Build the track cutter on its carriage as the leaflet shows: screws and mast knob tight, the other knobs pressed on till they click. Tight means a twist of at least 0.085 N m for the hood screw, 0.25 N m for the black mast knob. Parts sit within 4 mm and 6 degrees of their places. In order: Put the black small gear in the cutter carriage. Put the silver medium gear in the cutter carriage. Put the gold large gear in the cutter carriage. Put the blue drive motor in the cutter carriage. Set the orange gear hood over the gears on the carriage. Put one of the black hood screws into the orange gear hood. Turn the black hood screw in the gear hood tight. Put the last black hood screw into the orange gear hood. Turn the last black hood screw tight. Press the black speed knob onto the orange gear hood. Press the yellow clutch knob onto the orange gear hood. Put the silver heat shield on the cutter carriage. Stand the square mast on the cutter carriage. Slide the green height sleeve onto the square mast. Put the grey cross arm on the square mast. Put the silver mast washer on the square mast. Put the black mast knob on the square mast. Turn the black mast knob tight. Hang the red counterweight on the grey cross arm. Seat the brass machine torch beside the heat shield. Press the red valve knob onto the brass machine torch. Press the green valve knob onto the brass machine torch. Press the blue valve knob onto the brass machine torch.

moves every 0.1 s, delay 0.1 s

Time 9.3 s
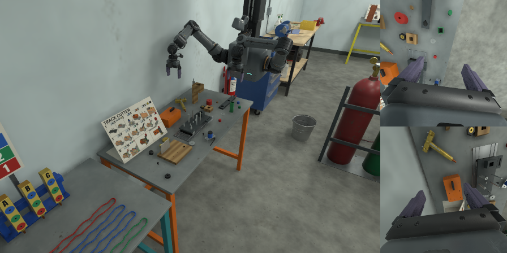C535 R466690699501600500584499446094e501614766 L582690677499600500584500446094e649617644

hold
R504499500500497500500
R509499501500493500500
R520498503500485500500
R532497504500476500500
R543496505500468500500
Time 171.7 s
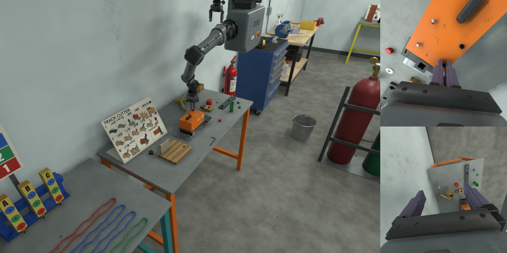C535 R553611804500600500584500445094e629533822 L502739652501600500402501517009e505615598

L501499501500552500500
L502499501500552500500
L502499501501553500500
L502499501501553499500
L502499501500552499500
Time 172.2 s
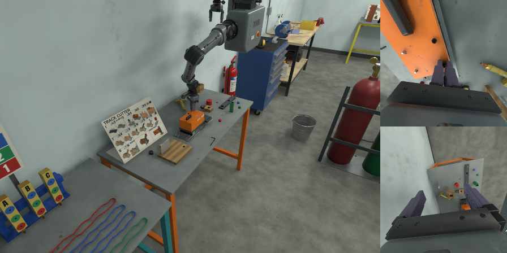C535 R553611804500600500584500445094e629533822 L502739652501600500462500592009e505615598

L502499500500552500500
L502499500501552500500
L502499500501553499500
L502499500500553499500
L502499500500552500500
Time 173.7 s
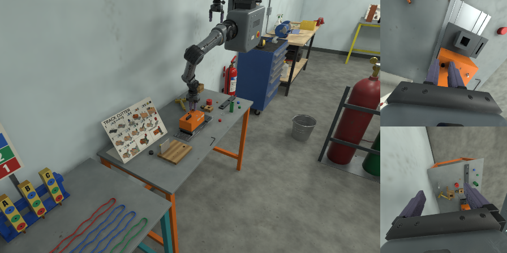C535 R554611804500600500584500445094e629533822 L503739652500600500592500461024e504615598

L500500501500488499500
L499500501500476500500
L500500500499463500500
L500500499499453500500
L500499500500449500500
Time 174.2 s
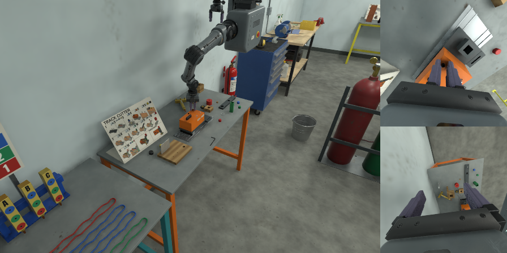C535 R554612804500600500584500445094e629533822 L503739652501600500600499503017e504615598

L500499500500447500500
L500500500499447500500
L500500500499447500500
L500500500500447500500
L500500500500447500500
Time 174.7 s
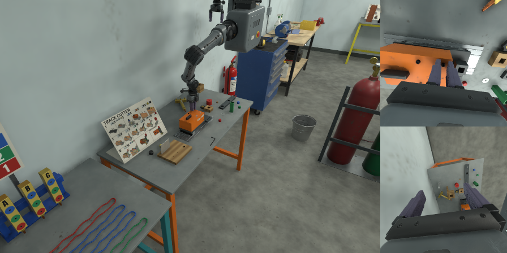C535 R554611804500600500584500445094e629533822 L503739653501600500542500591017e505615598

L500500500499448500500
L500500500499448500500
L500500500500447500500
L500500500500447500500
L500500500500447500500e498498501
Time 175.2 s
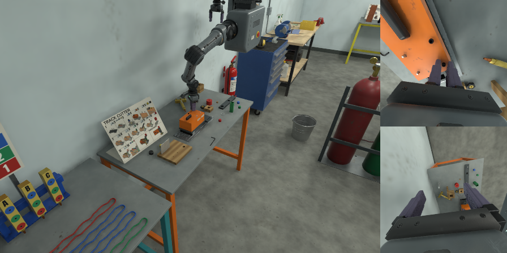C535 R554612804500600500584500445094e629533822 L502739653501600500455500589017e505615598

L500500500500447500500
L499500500499448500500
L501500500499448499500
L500500500500447500500
L499500499500447500500
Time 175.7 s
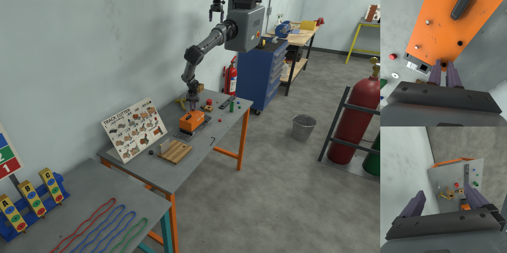C535 R554611804500600500584500445094e629533822 L502739652501600501400501510017e504615598

L500500500500447500500
L500500500500447500500
L500500500500447499500
L500500500500447499500
L500501500499447500500
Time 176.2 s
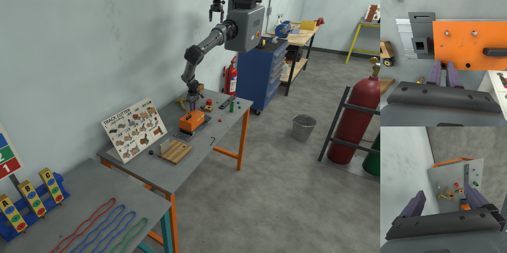C535 R554612804500600500584500445094e629533822 L502739652501600501439501421017e505615598

L500501500499450500500
L500500500500459500500
L500500500500470500491
L500500500500484500500
L500500500500495500500
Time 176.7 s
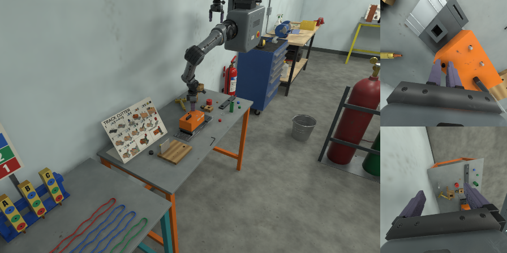C535 R554611804500600500584500445094e629533822 L502739652500600501511501401017e505615598

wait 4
L500500500500500500497
hold
hold
L500500500500511500500
L500500499500524500500
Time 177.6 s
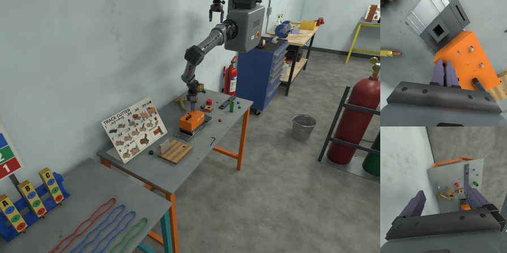C535 R554611804500600500584500445094e629533822 L502739652500600501510501400009e505615598

L501501499500536500500
L501501500500546500500
L501501500500551500500
L501501500500551500500
L501501500500551500500
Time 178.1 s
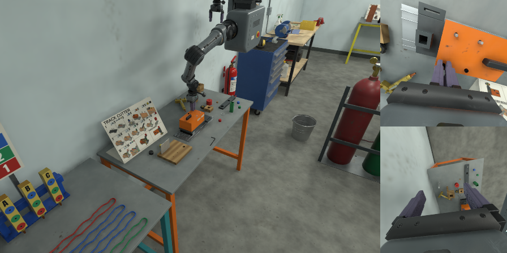C535 R553611804500600500584500445094e629533822 L502739652500600501436501423009e505615598

L501501500500551500500
L501501500500551500500
L501501500500552500500
L501501500500552499500
L501501500500551499500
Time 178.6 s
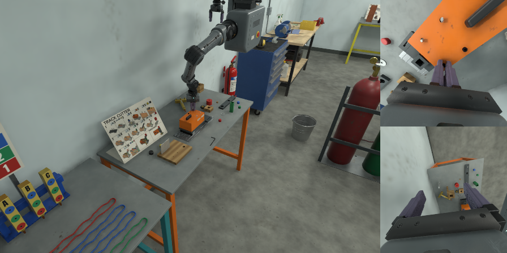C535 R553611804500600500584500445094e629533822 L502739652501600500401501510009e505615598

L501501500501551500500
L501500500501551500500
L501500500500551500500
L502500500500552500500
L502500500500551500500
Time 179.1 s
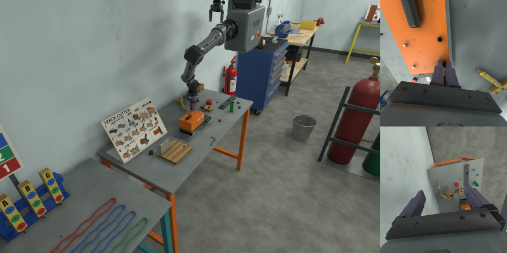C535 R553611804500600500584500445094e629533822 L502739652501600500444501583009e504615598

L502500500500551500500
L502500500501551499500
L501500500501552499500
L501500500500552500500
L501500500500551500500
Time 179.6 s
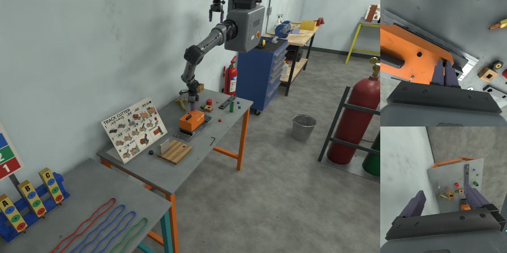C535 R553611804500600500584500445094e629533822 L503739652501600500538500592008e504615598

L501500500501551500500
L501500500501550500500
L501500500500541500500
L501500500500529499509
L501500500500515499500
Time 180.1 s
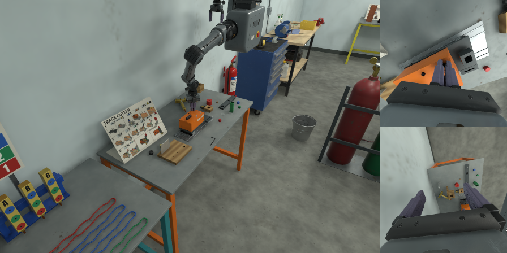C535 R553611804500600500584500445094e629533822 L503739652500600500596500527008e504615598

L501500500500505500500
hold
hold
hold
L499500500500498500500
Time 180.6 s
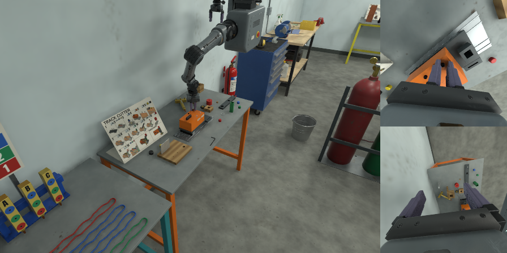C535 R554611804500600500584500445094e629533822 L503739652500600500599500513017e504615598

L499500500500489500500
L500500500500478500500
L500499500500465500500
L500499500500455500500
L500500500500451500500
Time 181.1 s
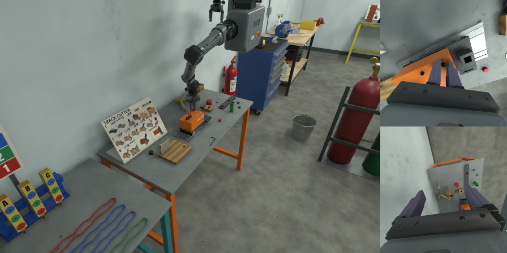C535 R554611804500600500584500445094e629533822 L503739652501600500590500544017e504615598

L500500500499450500500
L500500500499450500500
L500500501500450500500
L500500500500450500500
L499500500500450500500
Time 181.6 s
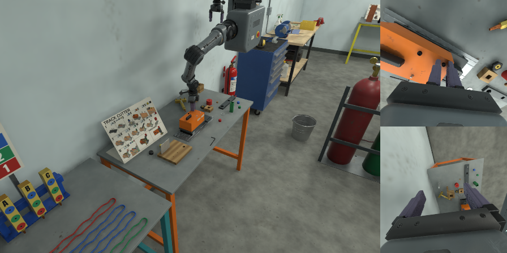C535 R554611804500600500584500445094e629533822 L503739653501600500517500599017e504615598

L500500500500451500500
L500500500500451499500
L500500500499450499500
L500500500499450500500
L500500500499450500500
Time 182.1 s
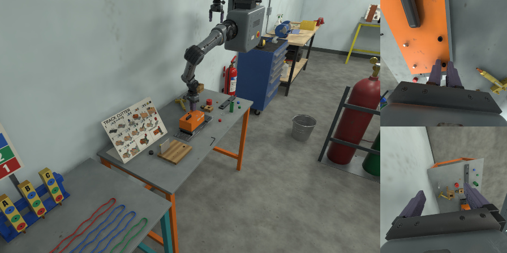C535 R553611804500600500584500445094e629533822 L502739652502600500430501571017e505615598

L500500499500450500500
L500500500500450500500
L501500500500450500500
L500500501500450500500
L500500500499450499500
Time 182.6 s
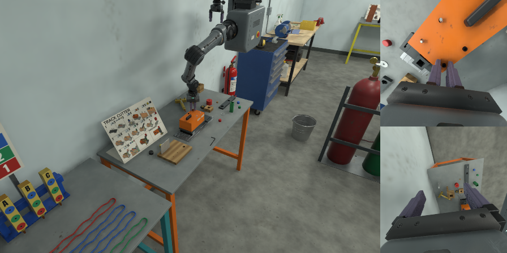C535 R554611804500600500584500445094e629533822 L502739652501600501403501475017e505615598

L499501500499450499500
L500501500500452500500
L500500500500461500500
L500500500500472500483
L500500500500485500500
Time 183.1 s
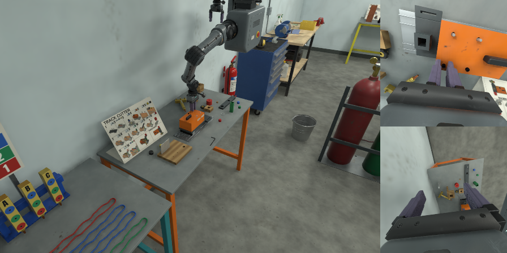C535 R554611804500600500584500445094e629533822 L502739652501600501454501411017e505616598

hold
hold
L500500500500500500500
hold
hold
hold
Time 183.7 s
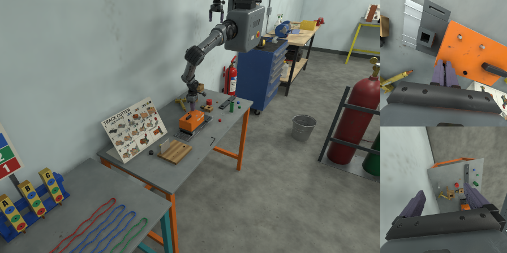C535 R554611804500600500584500445094e629533822 L502739652500600501462501408008e505616598

L500501500500512500500
L500501500500525500500
L500501500500538500500
L500501500500549500500
L500501500501554500500
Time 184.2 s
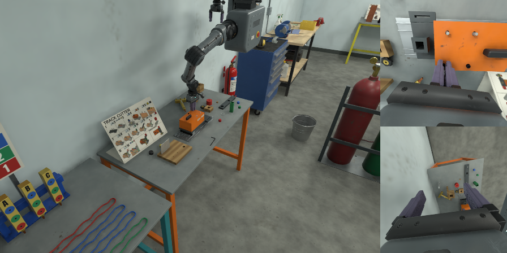C535 R553612804500600500584500445094e629533822 L502739652501600501426501433008e505616598

L501501500501555500500
L501501500500555500500
L501501500500552500500
L500500500500483500500
L501500501
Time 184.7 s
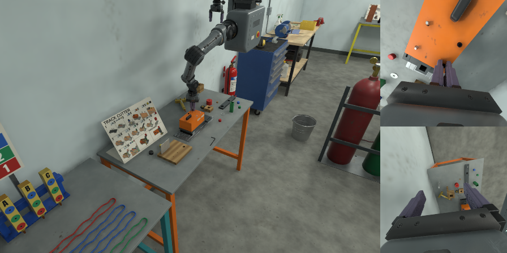C535 R553612804500600500584500445094e629533822 L502739652501600500401501516009e505616598

L500500500500480500500
hold
hold
L501500500500500500515
L501500500500500500508
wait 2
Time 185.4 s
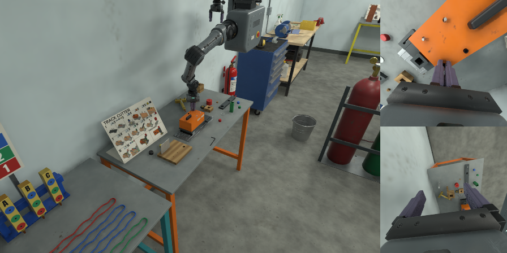C535 R553611804500600500584500445094e629533822 L502739652500600501401501484008e505615598

L500500500
hold
L499499500
L499496500
L498494500
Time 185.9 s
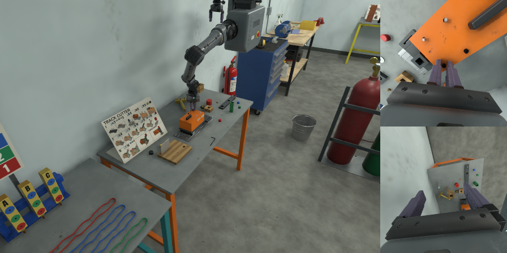C535 R554611804500600500584500445094e629533822 L502739652501600501401501484016e505615598

L495495499
L494498499
L494500499
L495500499
L497500500
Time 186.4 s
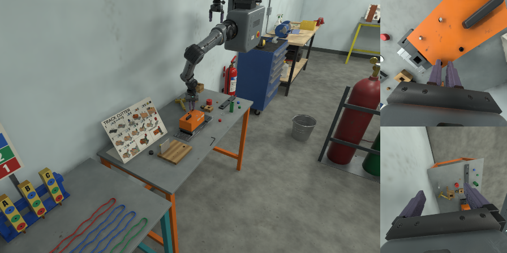C535 R554611804500600500584500445094e629533822 L499737651501600501401501485016e504613598

hold
hold
hold
L500502500
L501504501
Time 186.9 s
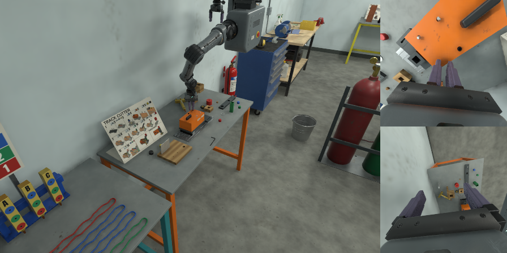C535 R554611804500600500584500445094e629533822 L499737651501600501401501485016e504614598

L501505501
L501505500
L500506500
L500508500
L500509500
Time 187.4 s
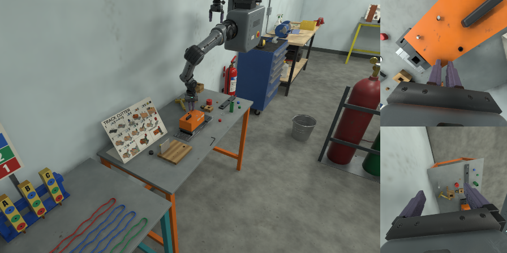C535 R553612804500600500584500445094e629533822 L499738652501600501401501485016e505615598

hold
hold
L500512500
L500514500500501501500
L501515500500505501500
L500514501500509502500
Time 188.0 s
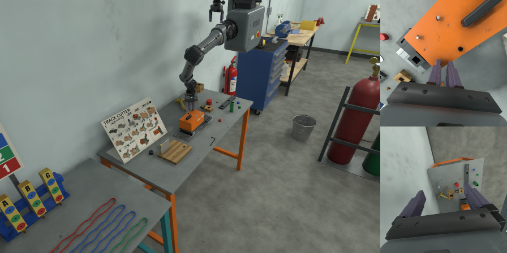C535 R553612804500600500584500445094e629533822 L499738652502600501401502485017e505615598

L500514501499515502500
L500515502499520502500
L501514503500526502500
L501514503501531502500
L501515503501533502500
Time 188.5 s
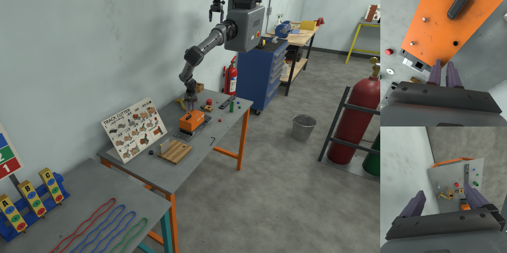C535 R553612804500600500584500445094e629533822 L499738653503600500403502523017e505617598

L502515504501532502500
L502515503501529502500
L502515503501524502500
L502515503501518502500
L501515503501513502500
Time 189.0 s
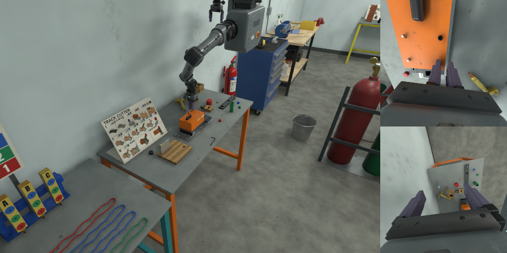C535 R553612804500600500584500445094e629533822 L500738654502600500425502566017e505617599

L501515502501507501500
hold
hold
L501512502
L501508502
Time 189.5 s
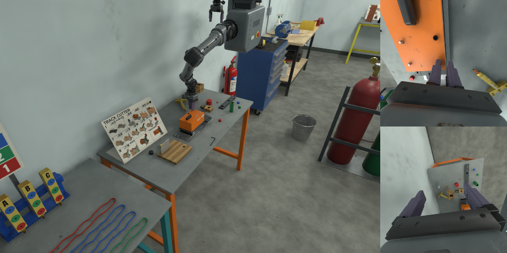C535 R553612804500600500584500445094e629533822 L500738655503600499434502575017e504618599

L501500501
L501491501
L498481497
L494476491
L487477482
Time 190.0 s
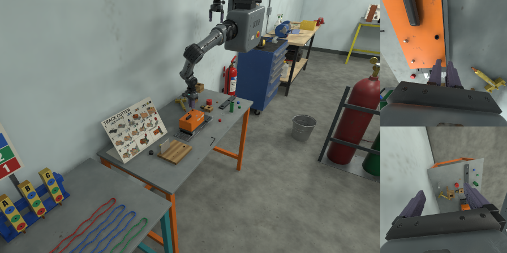C535 R554611804500600500584500445094e629533822 L500733654501600500434501575016e504613598

L481479474
L475481466
L471482461
L470483459
L470484459
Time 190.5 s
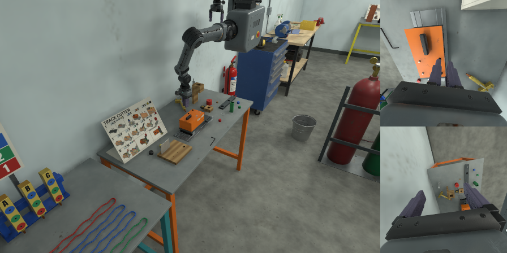C535 R554611804500600500584500445094e629533822 L487722637501600500434501575016e503591598

L470484458
L470484457
L469483457
L469483458
L469484459
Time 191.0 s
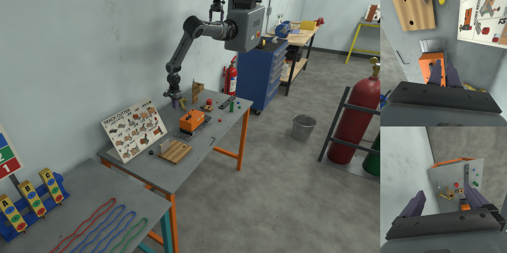C535 R554611804500600500584500445094e629533822 L470712613502600500434501575016e504577600

L469484459
L469483459
L469483459
L469484458
L469484458
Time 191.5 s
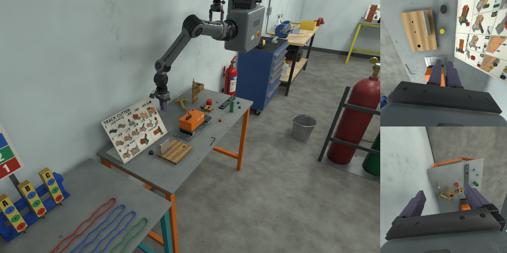C535 R554611804500600500584500445094e629533822 L451702588502600501434500575016e503577601

L469484458
L471485459
L476488466
L481490473
L485492479
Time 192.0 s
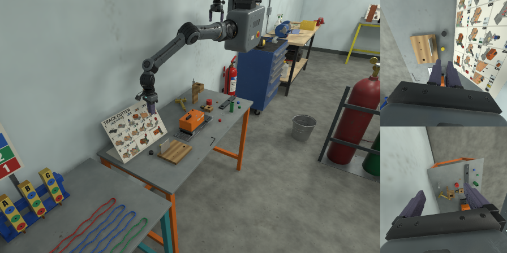C535 R553611804500600500584500445094e629533822 L438695570502600501434500575016e498585603

L488494484
L492496490
L496498495
hold
hold
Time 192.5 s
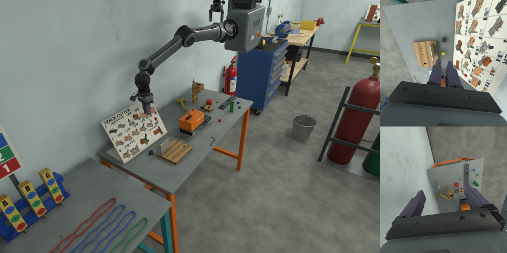C535 R554611804500600500584500445094e629533822 L433692564502600501434501575016e493590607

hold
R500502500 L500502500
R500505500e500505500 L500505500e501506499
R500510500e500511500 L500510500e501511499
R500515500e500515499 L500515500e501515499
R500518500e500518500 L500518501e501519499
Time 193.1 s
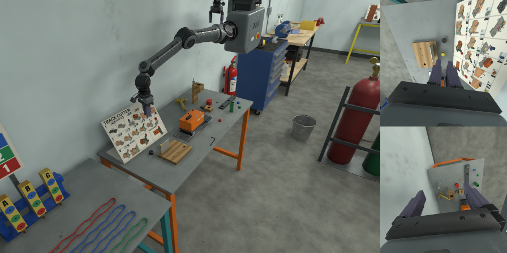C535 R553615804500600500584500445094e629536822 L433695564501600500434501575016e493593607

R500522500e500521501 L500522500e500522500
R500526500e499523502 L500527500e499524500
R500525500e499522502 L500525500e500523500
R500521500e500520501 L500521500e500520500
R500518500e501519500 L499518500e501518500
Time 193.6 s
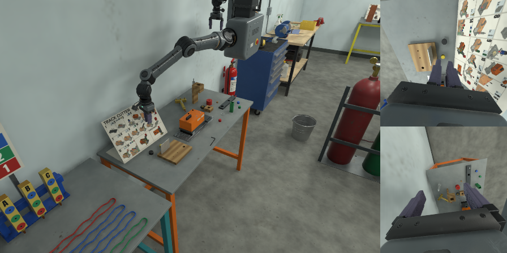C535 R553629804501600500584499445094e629549822 L433709564501600500434501575016e493607607

R500519500e501520500 L500519500e501519499
R500521500e500520500 L500521500e501520499
R500520500e500520500 L500520500e500520500
R500520500e500520500 L500520500e500520500
R500519500e500520500 L500519500e501520499
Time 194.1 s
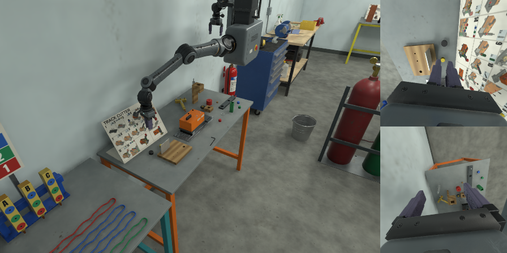C535 R553640804500600500584500445094e629560822 L433720564501600500434501575016e493618607

R500521500e500520500 L500521500e501520499
R500520500e500520500 L499520500e500520500
R500519500e500520499 L500519500e500519500
R500519500e500520499 L500519500e501520499
R500521500e500521500 L500521500e501521499
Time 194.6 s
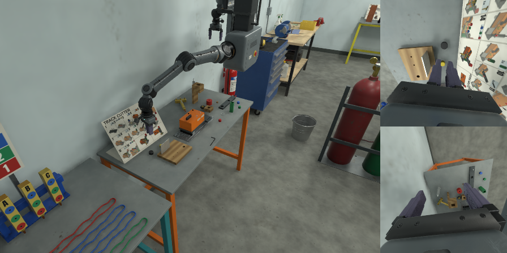C535 R553651804500600500584500445094e629571822 L433731564501600500434501575016e493629607

R500521500e500521500 L500521500e500521500
R500521500e500521500 L500522500e500521500
R500520500e500521500 L500521500e500520500
R500520500e500521500 L500520500e501520499
R500521500e500521500 L499520500e501521499
